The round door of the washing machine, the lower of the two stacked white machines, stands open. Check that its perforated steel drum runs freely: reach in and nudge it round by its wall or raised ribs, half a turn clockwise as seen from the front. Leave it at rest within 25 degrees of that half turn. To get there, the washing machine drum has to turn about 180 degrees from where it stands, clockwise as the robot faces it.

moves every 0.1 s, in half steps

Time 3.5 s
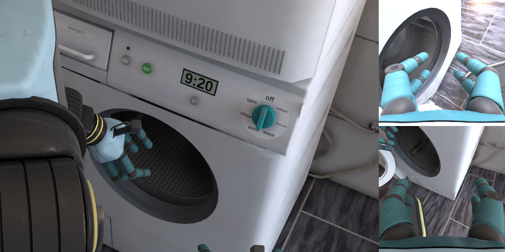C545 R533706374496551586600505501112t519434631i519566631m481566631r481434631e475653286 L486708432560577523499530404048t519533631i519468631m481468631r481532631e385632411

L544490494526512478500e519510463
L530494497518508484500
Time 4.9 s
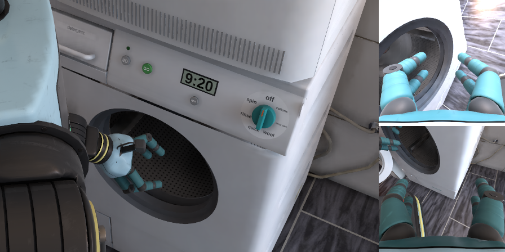C545 R533715374496551586600505501112t519434631i519566631m481566631r481434631e476660287 L492716431568568527498539408053t519535631i519465631m481465631r481535631e388641406

R500560500e500554503 L498562501e503556498
R500556500e500554500 L498556501e500554500
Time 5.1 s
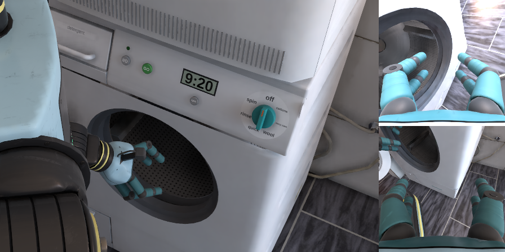C545 R533720374496551586600505501112t519434631i519566631m481566631r481434631e476664287 L492721432568568527498539408053t519535631i519465631m481465631r481535631e388645405

R500552500e500554500 L498552501e498554501
R500554500e500554500 L500552500e498554501
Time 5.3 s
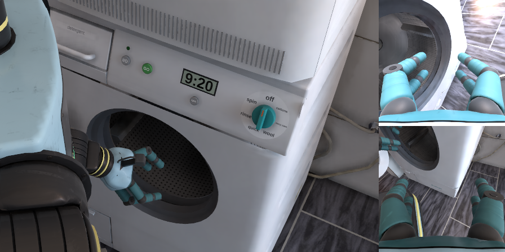C545 R533725374496551586600505501112t519434631i519566631m481566631r481434631e476669287 L491725432568568527498539408053t519535631i519465631m481465631r481535631e388650405

R500554500e500554500 L500554500e500554500
R500554500e500554500 L500554500e500554500
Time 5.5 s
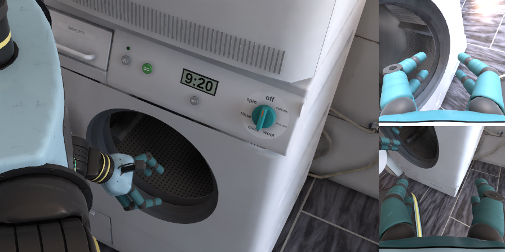C545 R533730374496551586600505501112t519434631i519566631m481566631r481434631e476674287 L492730432568568527498539408053t519535631i519465631m481465631r481535631e388655405

R500552500e499554498 L499552498e500554500
R500552500e499554498 L499554498e500554500
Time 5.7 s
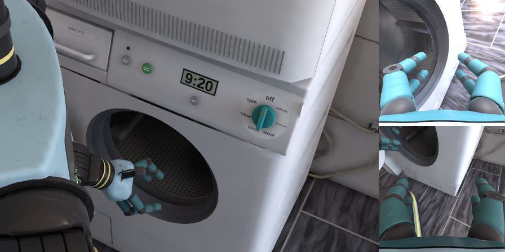C545 R533734374496551586600505501112t519434631i519566631m481566631r481434631e476678287 L491735432568568527498539408053t519535631i519465631m481465631r481535631e388659405

R499552498e499554498 L500554500e500554500
R499552498e499554498 L500552500e500554500
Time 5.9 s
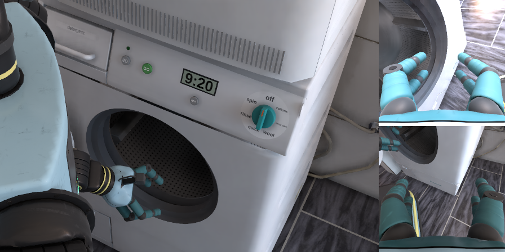C545 R533739374496551586600505501112t519434631i519566631m481566631r481434631e476683287 L492739432568568527498539408053t519535631i519465631m481465631r481535631e388664405

R500554500e500554500 L500554500e500554500
R500550500e500554500 L500550500e498552501
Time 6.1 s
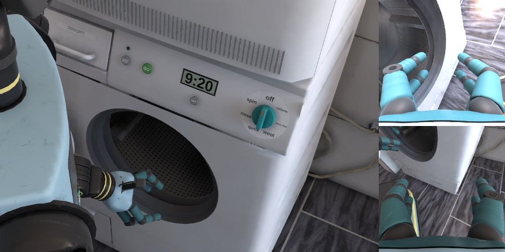C545 R533743374496551586600505501112t519434631i519566631m481566631r481434631e476687287 L491744431568568527498539408053t519535631i519465631m481465631r481535631e388668405

R500542500e499552496 L500544500e495550504
R500530500e498540494 L498530501e495538504
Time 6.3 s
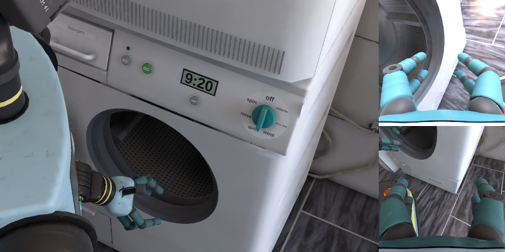C545 R533747374497551586600505501112t519434631i519566631m481566631r481434631e475692287 L492747431568568527498539408053t519535631i519465631m481465631r481535631e388673406

hold
R498506501
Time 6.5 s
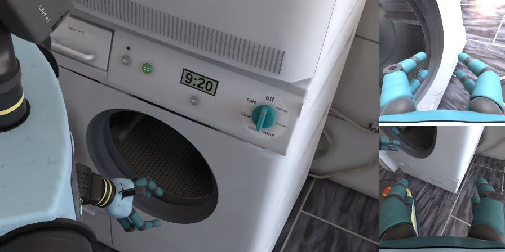C545 R533748374497551586600505501112t519434631i519566631m481566631r481434631e475695286 L491748432568568527498539408053t519535631i519465631m481465631r481535631e387675406

hold
hold
L500500500
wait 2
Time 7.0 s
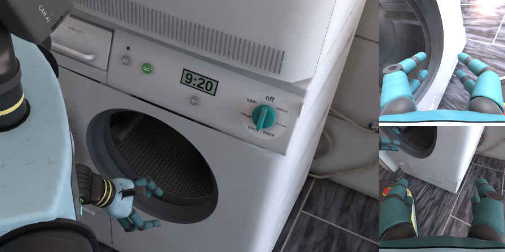C545 R533748374496551586600505501112t519434631i519566631m481566631r481434631e475695286 L491748432568568527498539408053t519535631i519465631m481465631r481535631e387675406

L503500508498494497500
L508500517494486495500
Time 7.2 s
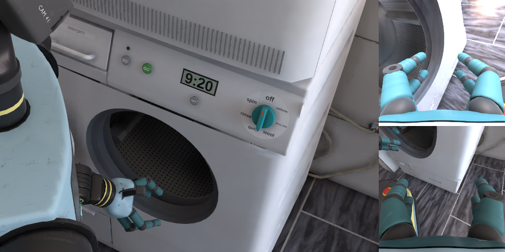C545 R533748374496551586600505501112t519434631i519566631m481566631r481434631e475695286 L492748432568568528500538408053t519535631i519465631m481465631r481535631e388675406

L513500530488476491500
L518500539481470489500
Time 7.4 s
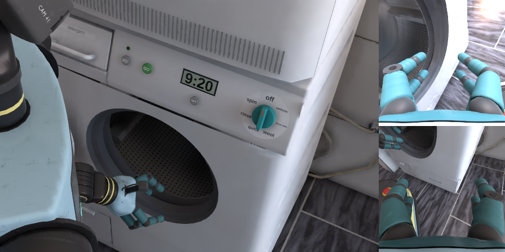C545 R533748374496551586600505501112t519434631i519566631m481566631r481434631e475695286 L493748435567567530507535406053t519535631i519465631m481465631r481535631e389676404

L521500547476464485500
L523500550475462484500
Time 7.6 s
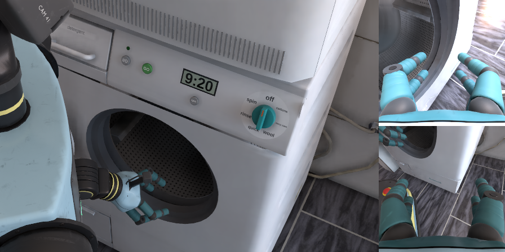C545 R533748374496551586600505501112t519434631i519566631m481566631r481434631e475695286 L495748439567567532518527406053t519535631i519465631m481465631r481535631e391678403

L523500550475462484500
L523502550474464482500
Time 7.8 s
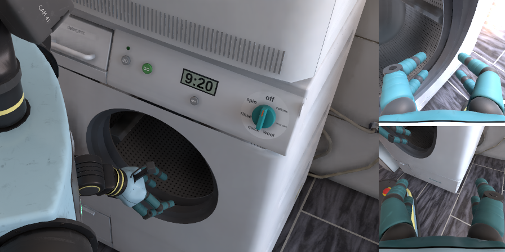C545 R533748374496551586600505501112t519434631i519566631m481566631r481434631e475695286 L497749443566566535530519406053t519535631i519465631m481465631r481535631e394680402

L526502550474464482500
L527504552474464482500
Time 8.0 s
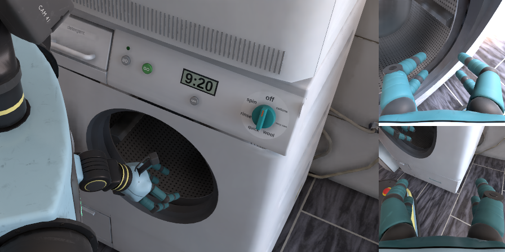C545 R533748374496551586600505501112t519434631i519566631m481566631r481434631e475695286 L499749448566565536540510409053t519535631i519465631m481465631r481535631e397682402

L529504551472464484500
L528504549471466482500e537528512
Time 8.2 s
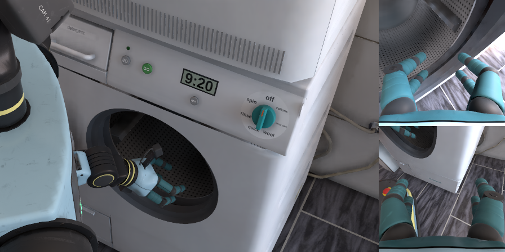C545 R533748374496551586600505501112t519434631i519566631m481566631r481434631e475695286 L502749452566565538550500413053t519535631i519465631m481465631r481535631e400685402

L529506548471466482500
L532506548470468480500
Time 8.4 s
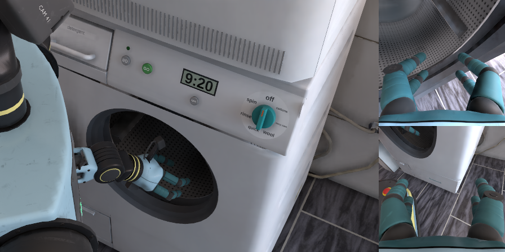C545 R533748374496551586600505501112t519434631i519566631m481566631r481434631e475695286 L504750456566565539558490419053t519535631i519465631m481465631r481535631e403687403

L534508547470468480500
L535510546470470480500
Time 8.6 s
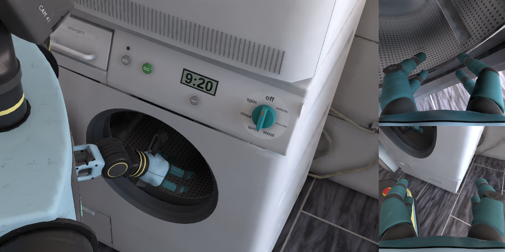C545 R533748374496551586600505501112t519434631i519566631m481566631r481434631e475695286 L507751460566565539564479426053t519535631i519465631m481465631r481535631e407689404

L536510543468470482500
L539512541468470482500
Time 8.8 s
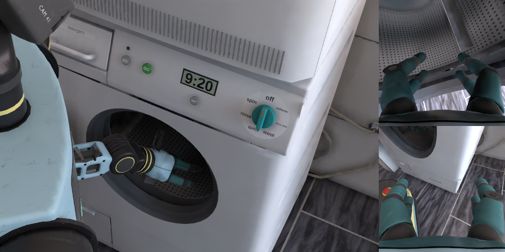C545 R533748374496551586600505501112t519434631i519566631m481566631r481434631e475695286 L510752464566565538569469435053t519535631i519465631m481465631r481535631e411692406

L540512540467470480500
L544514537467472480500
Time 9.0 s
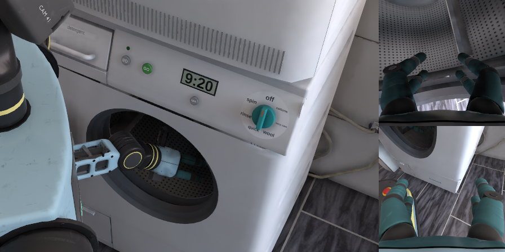C545 R533748374496551586600505501112t519434631i519566631m481566631r481434631e475695286 L514753467567564538572458444053t519535631i519465631m481465631r481535631e415694407

L546514533465472481500
L547516532465472481500e555518523
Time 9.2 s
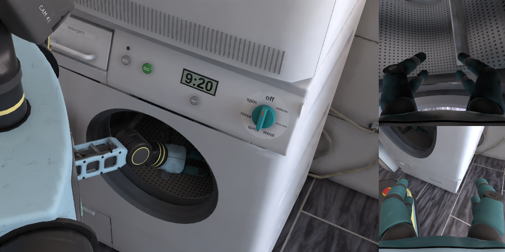C545 R533748374496551586600505501112t519434631i519566631m481566631r481434631e475695286 L518754470567565536573449455053t519535631i519465631m481465631r481535631e420695408

L550518529465474481500
L552518525465474481500
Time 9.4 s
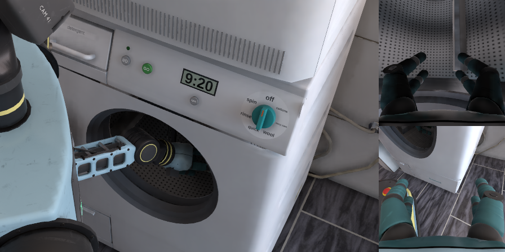C545 R533748374496551586600505501112t519434631i519566631m481566631r481434631e475695286 L523756473568564535573441466053t519535631i519465631m481465631r481535631e425697411

L557520522464476480500
L559520518464476480500
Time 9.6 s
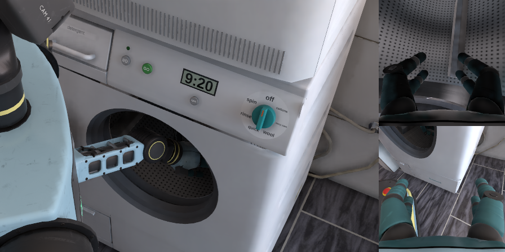C545 R533748374496551586600505501112t519434631i519566631m481566631r481434631e475695286 L528758474569564533572434478053t519535631i519465631m481465631r481535631e430698413

L561522514463478481500
L565524508463478481500
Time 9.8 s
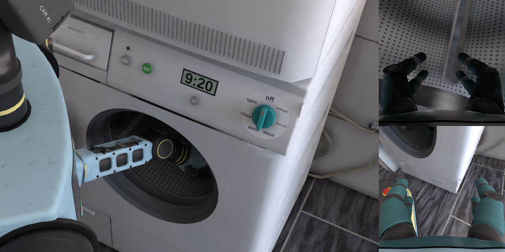C545 R533748374496551586600505501112t519434631i519566631m481566631r481434631e475695286 L533760476571563531569428491053t519535631i519465631m481465631r481535631e435698415

L564524504464480482500
L560524499467482483500
